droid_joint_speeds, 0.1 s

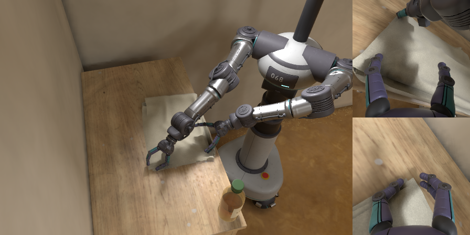R joints 94 -8 -47 33 -118 17 -139, 609 -242 899, 80 -18 -57, 15 -86 49, 24, tips 0 -17 96, 8 18 97, -8 18 97. L joints 105 -6 56 78 28 23 35, 436 -151 914, 60 -64 -47, -53 -77 36, 83, tips 0 49 96, 8 -48 97, -8 -53 95. Torso joints 267. Camera 1003 78 1790, -54 -32 -78, -51 86 0

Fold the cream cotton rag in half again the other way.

[0.01, 0.00, 0.01, 0.02, 0.01, -0.01, -0.02, 0.60, 0.000, -0.018, -0.007, 0.000, 0.000, 0.000, 0.000, 0.000, 0.000, 0.05, 0.20, 0.07, 0.33, -0.12, 0.14, 0.04, 0.00, 0.000, 0.000, 0.000, 0.000, 0.000, 0.000, 0.000, 0.000, 0.000, 0.000]
